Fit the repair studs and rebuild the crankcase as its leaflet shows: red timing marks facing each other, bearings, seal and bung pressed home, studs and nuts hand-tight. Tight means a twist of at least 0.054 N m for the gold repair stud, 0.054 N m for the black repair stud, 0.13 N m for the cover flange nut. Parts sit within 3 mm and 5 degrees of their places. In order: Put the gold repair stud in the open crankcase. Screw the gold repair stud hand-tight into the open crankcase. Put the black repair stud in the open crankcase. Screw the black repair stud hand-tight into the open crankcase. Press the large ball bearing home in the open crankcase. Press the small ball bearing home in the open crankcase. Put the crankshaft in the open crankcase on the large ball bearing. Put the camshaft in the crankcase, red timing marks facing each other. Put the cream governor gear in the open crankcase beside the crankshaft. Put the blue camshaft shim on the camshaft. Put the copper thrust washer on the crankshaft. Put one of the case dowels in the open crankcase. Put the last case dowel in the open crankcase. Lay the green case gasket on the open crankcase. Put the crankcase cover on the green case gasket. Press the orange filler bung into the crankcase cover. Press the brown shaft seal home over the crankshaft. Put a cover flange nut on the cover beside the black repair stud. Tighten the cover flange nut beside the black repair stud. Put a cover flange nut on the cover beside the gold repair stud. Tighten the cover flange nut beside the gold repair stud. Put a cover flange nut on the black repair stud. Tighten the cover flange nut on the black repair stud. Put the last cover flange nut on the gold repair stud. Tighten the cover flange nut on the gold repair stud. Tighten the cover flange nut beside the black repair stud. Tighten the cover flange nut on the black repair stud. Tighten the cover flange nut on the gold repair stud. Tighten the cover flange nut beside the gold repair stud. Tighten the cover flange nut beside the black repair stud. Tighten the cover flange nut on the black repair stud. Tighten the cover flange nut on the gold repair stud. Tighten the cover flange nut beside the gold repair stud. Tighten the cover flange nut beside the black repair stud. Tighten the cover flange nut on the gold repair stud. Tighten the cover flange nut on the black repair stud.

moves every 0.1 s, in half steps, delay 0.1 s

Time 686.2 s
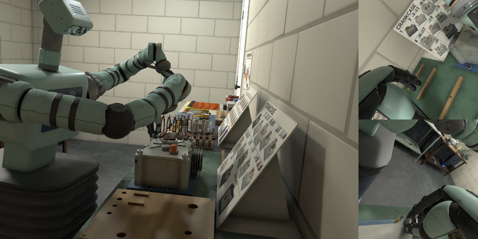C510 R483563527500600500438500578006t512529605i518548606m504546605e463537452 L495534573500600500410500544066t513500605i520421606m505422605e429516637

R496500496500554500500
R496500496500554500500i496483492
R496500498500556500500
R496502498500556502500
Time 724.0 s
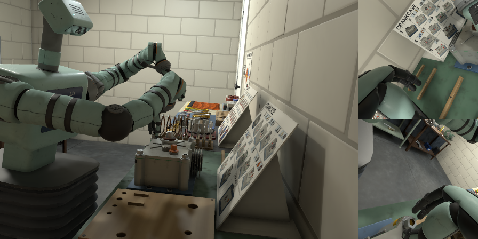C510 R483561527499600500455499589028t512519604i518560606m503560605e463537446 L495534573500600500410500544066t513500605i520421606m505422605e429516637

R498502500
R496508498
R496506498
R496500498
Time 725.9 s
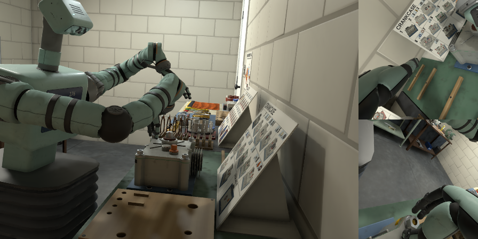C510 R482563527499600499455500589028t512519604i518560606m503560605e463538446 L495534573500600500410500544010t547421570i517402600m503396602e429516637

Lt477530495i500531498m502531464
Lt484520494m501506484
Lt491510498i500505499m500502494
Lt496505498i500504499m500500495
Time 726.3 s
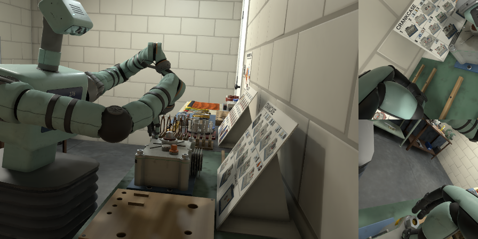C510 R482563527499600499455500589028t512519604i518560606m503560605e463538446 L495534573500600500410500544000t522458569i514455606m505463567e429516637

Le506506500
Lm500500498e516520499
R498498500 Le522530499
Li500501500e520528499
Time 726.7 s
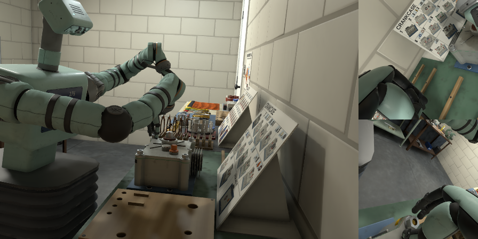C510 R482563527499600499455500589028t512519604i518560606m503560605e463538446 L495534573500600500410500544000t518463568i514459605m505463562e431518637

Le522528497
Le524532496
L498498496500502500500e528538496
L499504486496512498500e522534493
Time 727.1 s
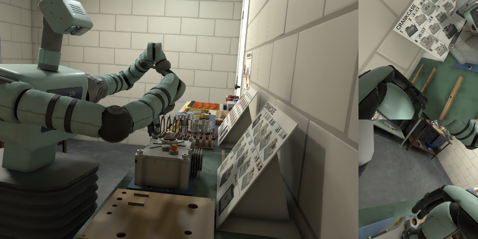C510 R482563527499600499455500589028t512519604i518560606m503560605e463538446 L495534573500600500410500544000t518463568i514460605m505463563e435525636

L502510476492526499500
L506514466490540497500
L507518455486548495500
L509522451484552495500e533548484
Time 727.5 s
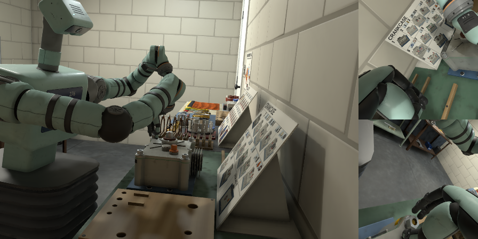C510 R482563527499600499455500589028t512519604i518560606m503560605e463538446 L496537568501600495420504560000t518463568i514460605m505463563e440532635

L509524449484554495500e539552479
L511524449484554495500e544550473
L510522447482554495500e550550467
L508522447482554495500e551550460
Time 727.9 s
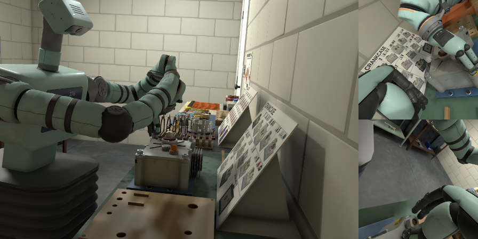C510 R482563527499600499455500589028t512519604i518560606m503560605e463538446 L498542557499598483451515586000t518463568i514460605m505463563e448542631

L509522449484554495500e555550454
L508526441484554495500e558550444
L505530429484550495500e558548436
L502530418490536497500e554542434
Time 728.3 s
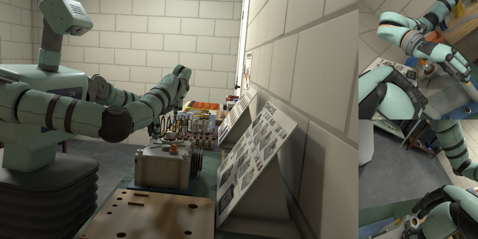C510 R482563527499600499455500589028t512519604i518560606m503560605e463538446 L501548544492596472491528596000t518463568i514460605m505463563e460552620

L498530414494520498500e544540437
L495530428
L496530448
L498526474
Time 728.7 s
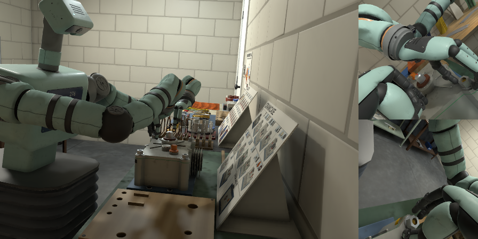C510 R482563527499600499455500589028t512519604i518560606m503560605e463538446 L501556527487594468510533594000t518463568i514460605m505463563e469561607

L499518492
L498510498
L498502500500500500500
hold
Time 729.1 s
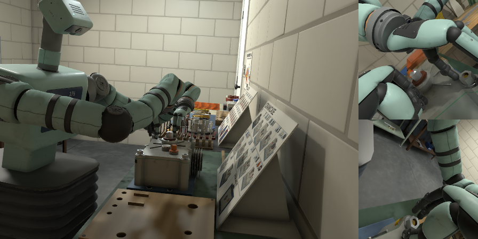C510 R482563527499600499455500589028t512519604i518560606m503560605e463538446 L501561523488594468509533594000t518463568i514460605m505463563e469564605

hold
hold
Le502466524
Le501428546
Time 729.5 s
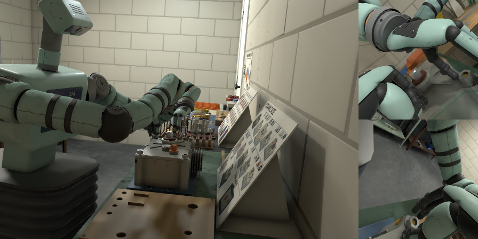C510 R482563527499600499455500589028t512519604i518560606m503560605e463538446 L501561523487594468509533594000t518463568i514460605m505463563e469564605

Le501412548
L496496498e501410540
Le502412528
Le501414520
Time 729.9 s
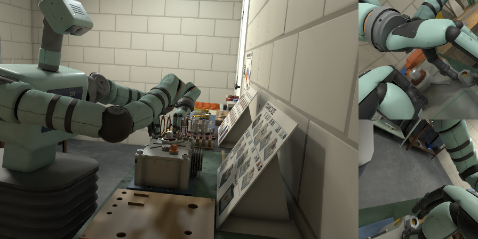C510 R482563527499600499455500589028t512519604i518560606m503560605e463538446 L501561523487594468509533594000t518463568i514460605m505463563e469546615

Le501418512
Le500426506
Le502434498
Le502442496
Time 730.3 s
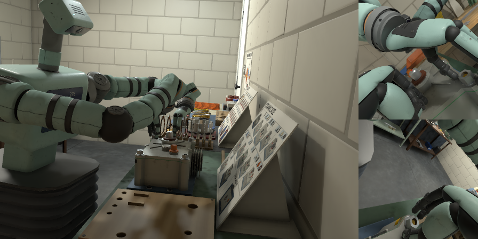C510 R482563527499600499455500589028t512519604i518560606m503560605e463538446 L501561523487594468509533594000t518463568i514460605m505463563e469528618

Le503446492
Le503460492
L498496500
hold
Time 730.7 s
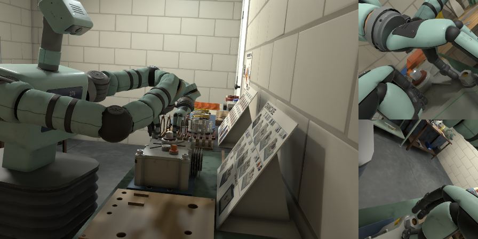C510 R482563527499600499455500589028t512519604i518560606m503560605e463538446 L501561523488594468509533594000t518463568i514460605m505463563e469516617

hold
hold
hold
L496500498
L496504498
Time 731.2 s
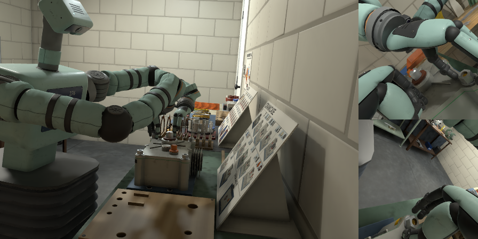C510 R482563527499600499455500589028t512519604i518560606m503560605e463538446 L501561523488594468509533594000t518463568i514460605m505463563e469516617

L496506498
L496504498e502518502
L496504498
L498506500
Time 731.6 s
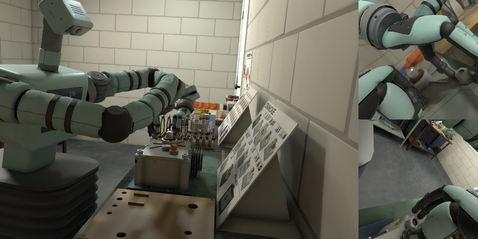C510 R482563527499600499455500589028t512519604i518560606m503560605e463538446 L500563523487594468509533594000t518463568i514460605m505463563e469517617

L498504498
L496506498e504516498
Le504518498
hold
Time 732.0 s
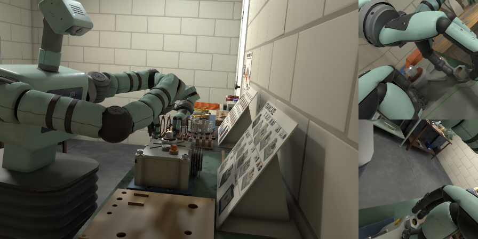C510 R482563527500600499455500589028t512519604i518560606m503560605e463538446 L500564523488594468509533594000t518463567i514460605m505463562e469519618

hold
hold
hold
L496510498
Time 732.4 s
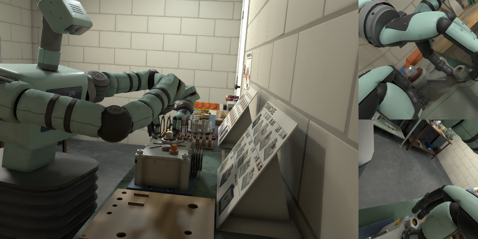C510 R482563527499600499455500589028t512519604i518560606m503560605e463538446 L500564524488594468509533594000t518463567i514460604m505463562e469520618

R498496498 L496514498
L496518498
L498518496
L498520496
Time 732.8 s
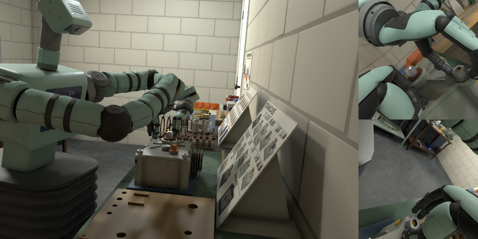C510 R482563527500600499455500589028t512519604i518560606m503560605e463538446 L500564524488594467509534594000t518463567i514460604m505463562e469520618

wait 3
L498522496
hold
hold
L500498498500500500500
hold
